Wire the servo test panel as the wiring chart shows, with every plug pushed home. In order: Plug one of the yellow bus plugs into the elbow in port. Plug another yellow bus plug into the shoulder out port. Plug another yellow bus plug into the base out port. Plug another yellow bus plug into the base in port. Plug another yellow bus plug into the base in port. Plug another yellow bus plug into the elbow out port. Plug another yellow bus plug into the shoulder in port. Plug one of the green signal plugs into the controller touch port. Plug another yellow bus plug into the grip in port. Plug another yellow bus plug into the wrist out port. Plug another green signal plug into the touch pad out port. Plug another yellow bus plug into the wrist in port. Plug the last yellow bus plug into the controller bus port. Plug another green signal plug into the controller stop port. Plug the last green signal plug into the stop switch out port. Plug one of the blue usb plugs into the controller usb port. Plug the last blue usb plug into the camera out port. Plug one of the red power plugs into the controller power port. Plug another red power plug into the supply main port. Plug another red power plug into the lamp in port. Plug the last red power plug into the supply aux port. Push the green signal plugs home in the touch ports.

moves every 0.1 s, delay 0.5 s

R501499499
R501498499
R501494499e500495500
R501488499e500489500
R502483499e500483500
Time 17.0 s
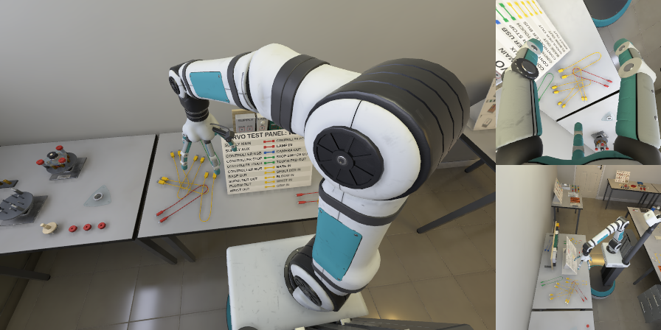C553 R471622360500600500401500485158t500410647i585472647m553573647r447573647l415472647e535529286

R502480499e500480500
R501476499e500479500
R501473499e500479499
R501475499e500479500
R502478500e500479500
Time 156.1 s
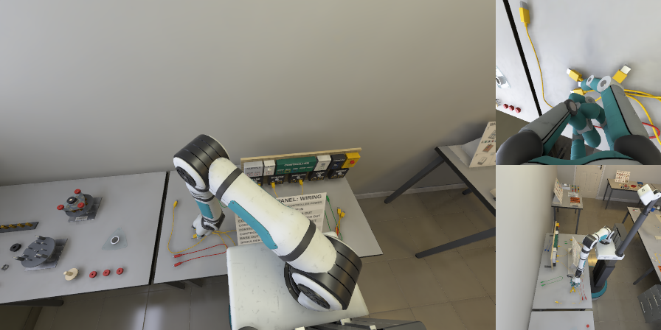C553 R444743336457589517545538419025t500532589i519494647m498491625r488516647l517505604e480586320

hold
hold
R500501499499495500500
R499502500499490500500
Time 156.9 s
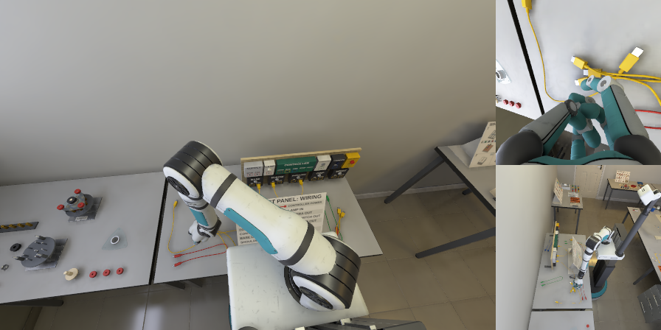C553 R442742330457589517546537420025t500532588i519494647m498491625r488516647l517505604e477585315

R494510500502475498500
R494511500502476498500
R495513500501480499500
R498513500500486499500
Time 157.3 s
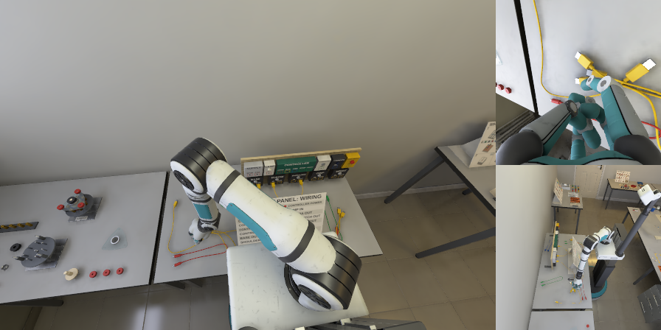C553 R440745330455589504565536433025t500532587i519494647m498491625r488516647l517505604e479587319

R500513499499492499500
R500511499499497499500
R501506499
hold
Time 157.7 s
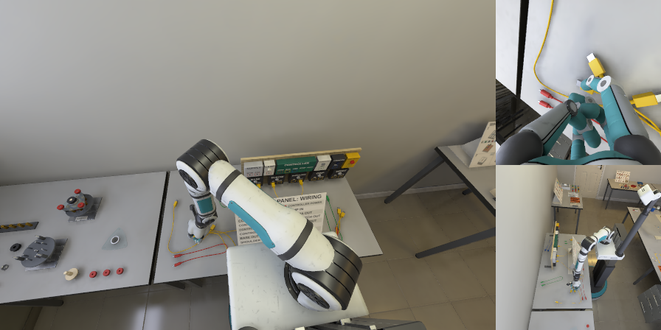C553 R437750330459591491586535462025t500532588i519494647m498491625r488516647l517505604e480592323

R501500499i503501501
Ri501500500
hold
hold
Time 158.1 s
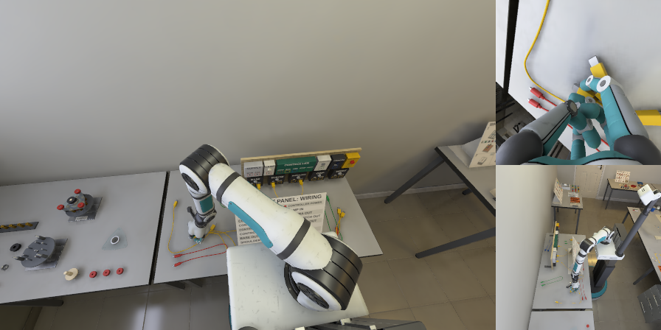C553 R436755330462591486590533471025t500532587i518493646m498491625r488516647l517505604e479598325

hold
hold
hold
hold
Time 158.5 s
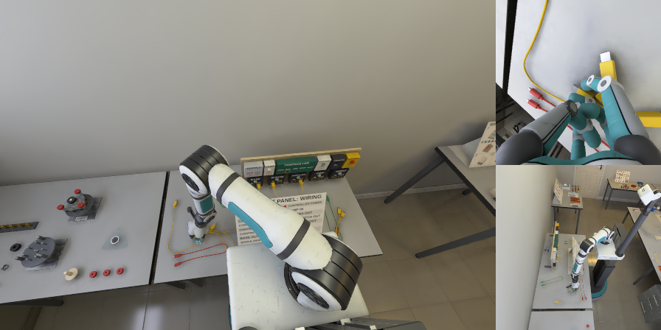C553 R436756330462591486590533471025t500532588i520494647m498491625r488516647l517505604e479599325

hold
hold
hold
hold
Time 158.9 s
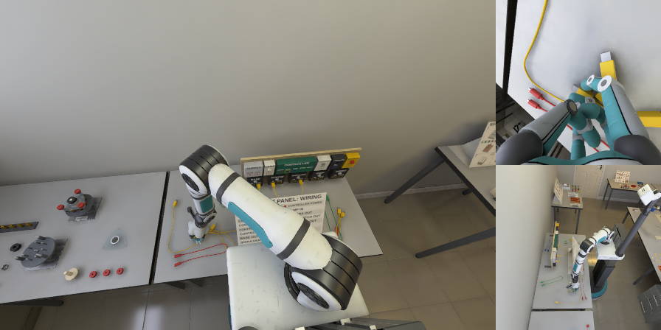C553 R436756330462591486590533471025t500532588i520494646m498491625r488516647l517505604e479599325

hold
hold
hold
hold
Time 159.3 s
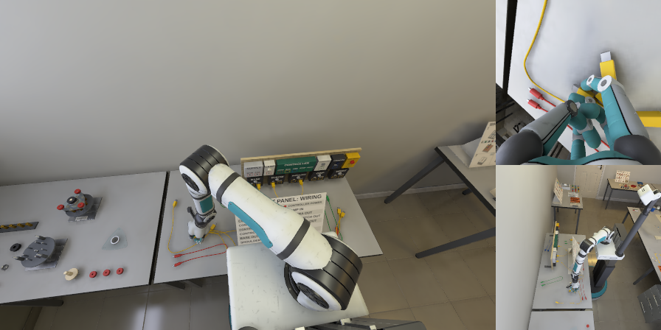C553 R436756330462591486590533471025t500532588i520494646m498491625r488516647l517505604e479599325

hold
hold
hold
hold
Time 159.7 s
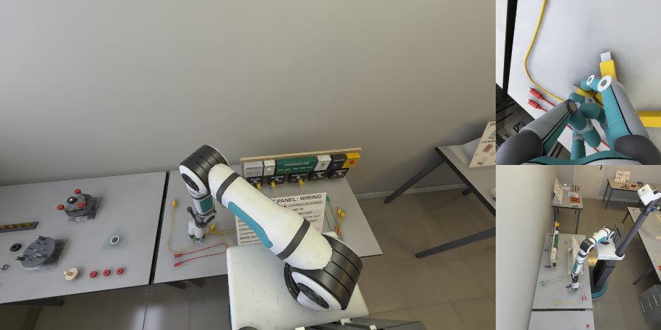C553 R436756330462591486590533471025t500532589i520494646m498491625r488516647l517505604e479599325

hold
hold
Ri490503499r506492499
Ri484505494r510486493
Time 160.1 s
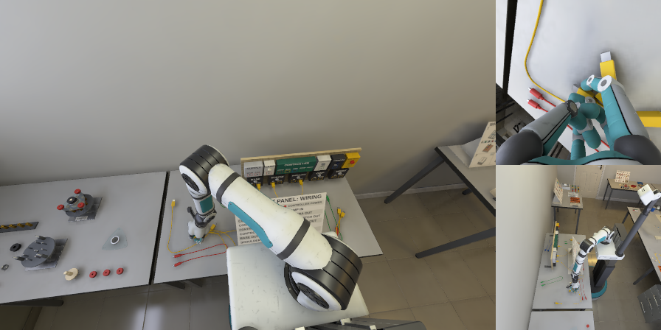C553 R436756330462591486590533471025t500532588i520494646m498491625r488516647l517505604e479599325

Ri484505493r510486492
Ri481507488r513484487
Ri481508487
Rr514487488
Ri483510488
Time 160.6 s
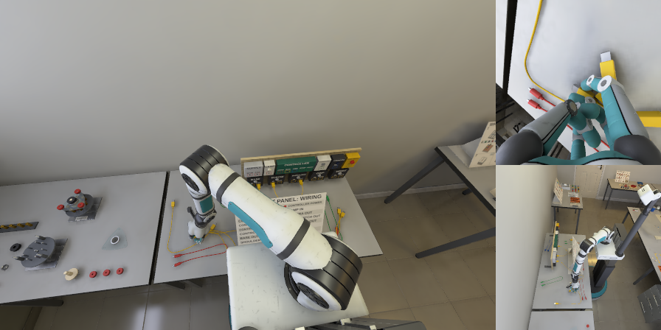C553 R436756330462591486590533471025t500532589i518494647m498491625r489515647l517505604e479599325

hold
hold
R501490497
R501482493501501501500
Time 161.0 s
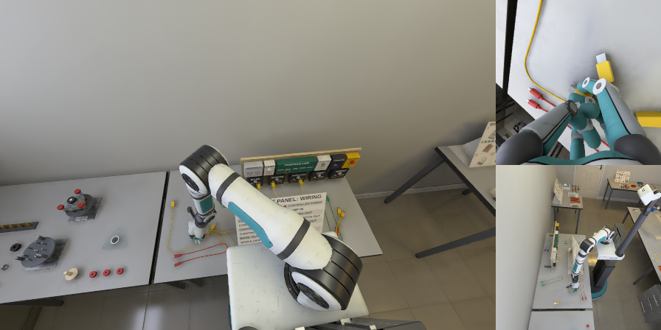C553 R436756330462591486590533471021t500532587i512493646m498491625r490509645l517505604e479599325

R502480482500500501500
R503486471499498500500
R502498468499497499500
R502510472500497499500
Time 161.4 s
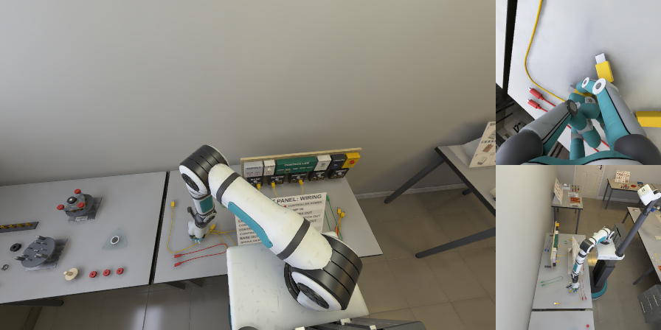C553 R436756330462591486590533471021t500532588i512493645m498491625r489508645l517505604e479599325

R502515482
R501514493500500500500
R501508499
hold
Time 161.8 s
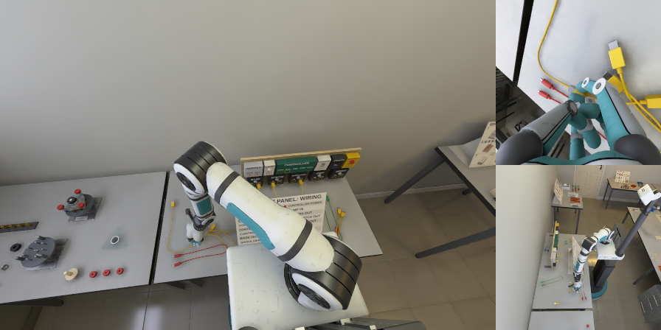C553 R437749323461591485590534471021t500532587i512493645m498491625r489508645l517505604e478592320

R501499499
hold
hold
hold
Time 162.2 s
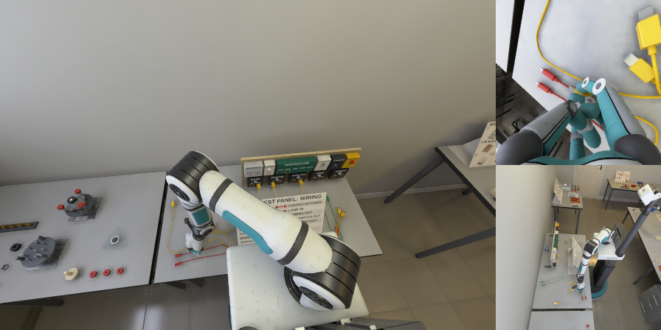C553 R437754315463591484591533473021t500532588i512493645m498491625r489508645l517505604e474596317

hold
hold
hold
Ri509497500r494508500
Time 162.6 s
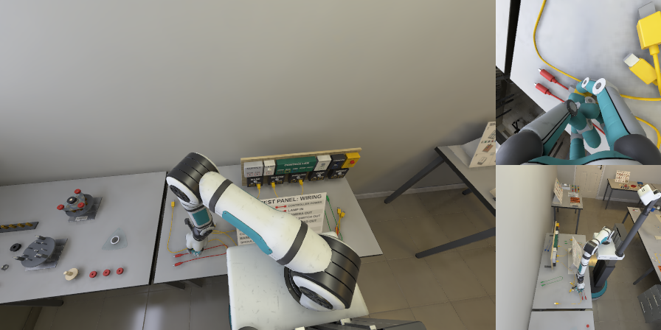C553 R437755315463591484591533473021t500532588i512493645m498491625r489508645l517505604e474597317

Ri510497500
Ri510497500r494508500
Ri507498500r495508500
Ri501502501r501503501
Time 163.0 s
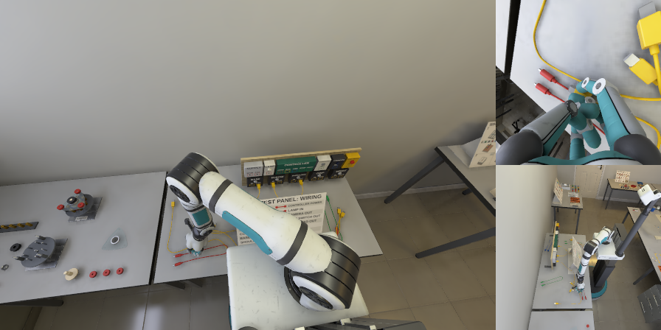C553 R437755315463591484591533473021t500532588i512493645m498491625r489508645l517505604e474597317

Ri498503501r503500501
Rr504498502
Ri498502501r503498501
hold
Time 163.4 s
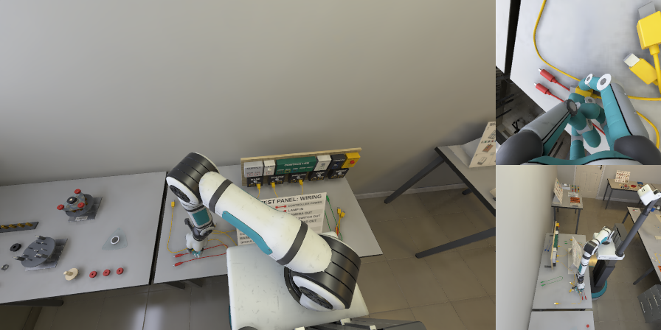C553 R437755315463591484591533473026t500532588i519490645m498491625r485515645l517505604e474597317

hold
R502489500501502501500r501500500
R503479503502505501500
R507475513501514500500
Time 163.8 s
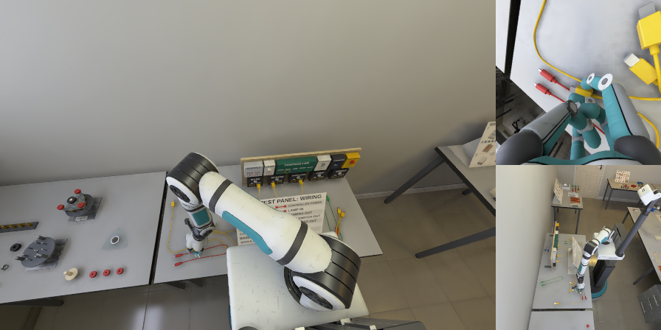C553 R437755315463591484591533473027t500532588i520492646m498491625r486517646l517505604e474597317

R511478524500524500500
R513485531500531500500
R513491532500533500500
R511494528500531500500
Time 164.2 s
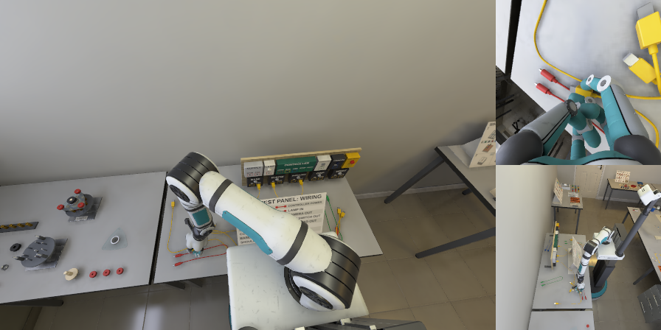C553 R437753315462591485590533472026t500532588i519493647m498491625r488516646l517505604e474595316

R509497522500527500500
R506498515500520500500
R504498510500514500500
R503498505501508500500
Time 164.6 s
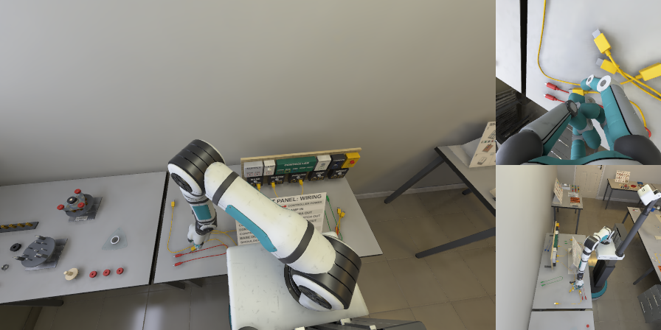C553 R441745325459591499576533445025t500532587i519493647m498491625r488517646l517505604e478586318

hold
hold
hold
hold
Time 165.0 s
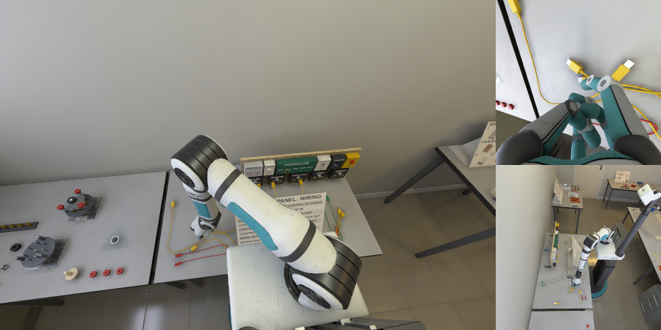C553 R444743336462591514549533419026t500532588i519493647m498491625r488517646l517505604e480585319

R493504504500503500500
R485510509499507500500
R482518513499509500500
R482522514500509501500
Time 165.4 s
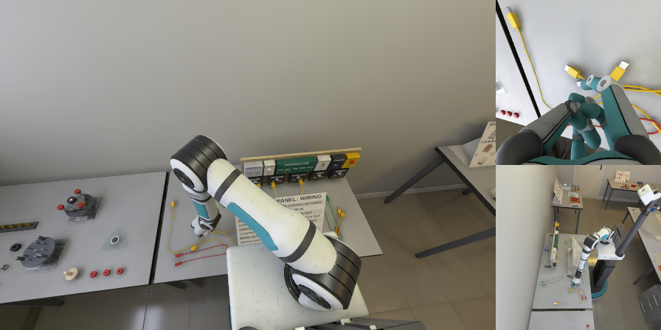C553 R445743337463591517543533416025t500532587i519493647m498491625r488517646l517505604e480585319

R488522509
R496517503500502500500
R500509500
R501502499
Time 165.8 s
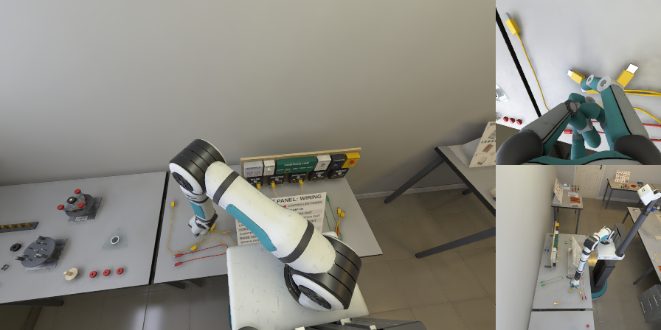C553 R440746340464591519537533413026t500532588i519493647m498491625r488517646l517505604e478587319

Ri500501500
hold
hold
Rr508488496
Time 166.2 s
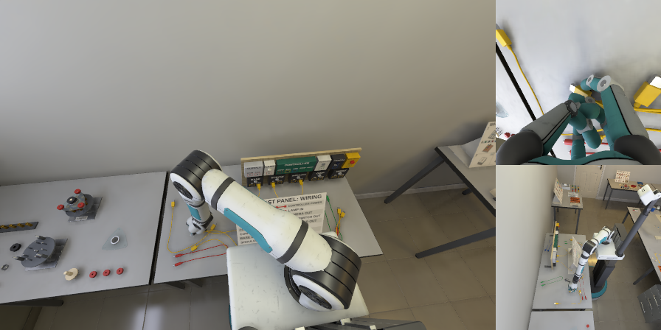C553 R436756343465591521531532411025t500532587i519493647m498491625r488517646l517505604e476598319

Ri488504498r510487494
Ri485505494r510487493
Rr511486490
Rr513486488
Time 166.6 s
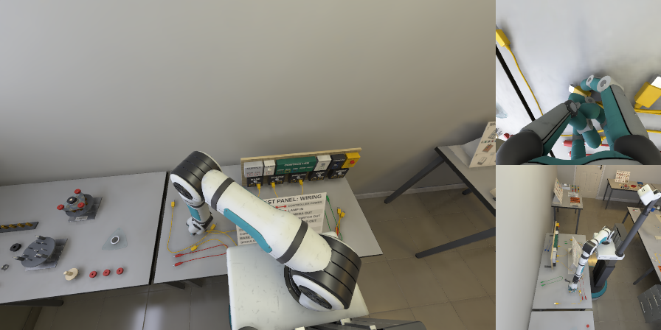C553 R436756344465591521531532411026t500532588i519493647m498491625r488517646l517505604e475598319

hold
Ri488507493r513491490
Ri487508492r512492491
Ri486508492r512493491
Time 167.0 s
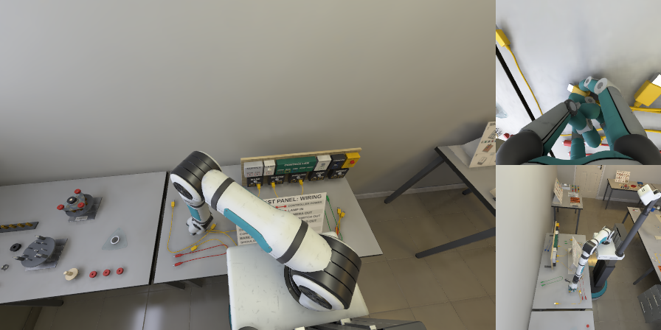C553 R436756344465591521531532411020t500532588i516493648m498491625r492508644l517505604e475598319

hold
hold
R500494498500495500500
R500489496500488501500
R500486492500480501500
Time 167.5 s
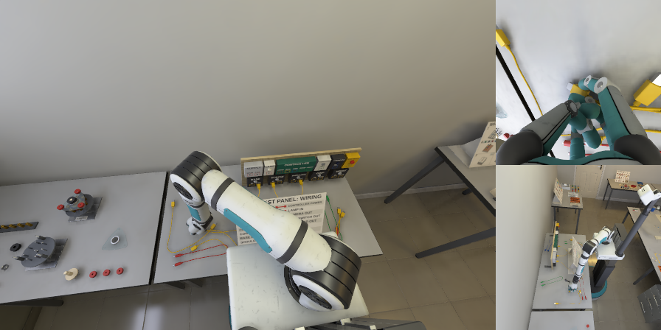C553 R436756344465591521531532411018t500532588i517492648m498491625r492505643l517505604e475598319

R500486488501474500500
R500489483501470500500
R500494480501469500500
R501499479501468500500
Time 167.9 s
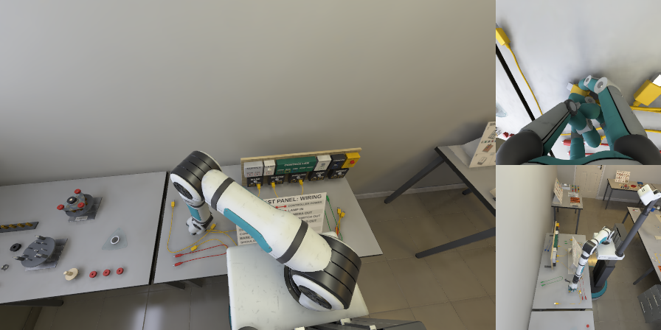C553 R436755343465591520534532412018t500532588i517492648m498491625r493505643l517505604e476598319

R502502479500468500500
R503506482500470500500
R503510486500473500500
R503512491499480499500
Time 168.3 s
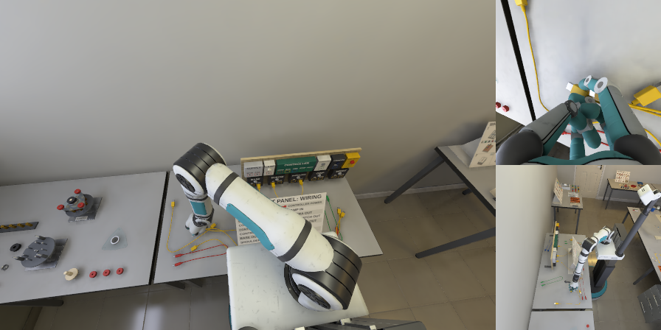C553 R435750338459591507563534430018t500532588i517492648m498491625r493505643l517505604e478593321

R502510495499488499500
R502505497
hold
R502499499500499500500
